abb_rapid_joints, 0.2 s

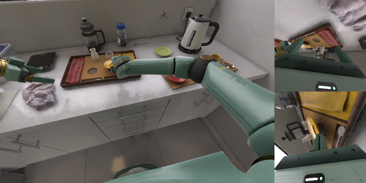R joints 86 14 -93 83 44 -67 3, 674 9 60, 79 21 -58, -56 -15 -81, 2. L joints 103 68 -96 92 126 -60 -15, 593 334 131, 44 -47 -77, 73 68 0, 109. Torso joints 272. Base. Head -12 52. Camera 167 -15 450, 60 -13 -79, -21 -98 0
T_ROB_R: MoveAbsJ [86.4,14.4,-92.5,83.0,43.5,-67.4,2.9], vmax, fine, tool0;
T_ROB_R: g_MoveTo 2.1;
T_ROB_L: MoveAbsJ [103.3,68.4,-95.8,92.2,126.0,-59.5,-14.7], vmax, fine, tool0;
T_ROB_L: g_MoveTo 108.6;
Set_torso [272.5];
Set_base [0.0,0.0,0.0];
Set_head [-12.0,51.9];

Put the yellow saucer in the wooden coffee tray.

T_ROB_R: MoveAbsJ [85.2,13.3,-93.4,81.2,41.7,-65.9,3.3], vmax, fine, tool0;
T_ROB_R: g_MoveTo 0.0;
T_ROB_L: MoveAbsJ [103.3,68.4,-95.8,92.2,126.1,-59.5,-14.8], vmax, fine, tool0;
Set_base [-0.1,0.0,0.0];
Set_head [-12.1,51.9];
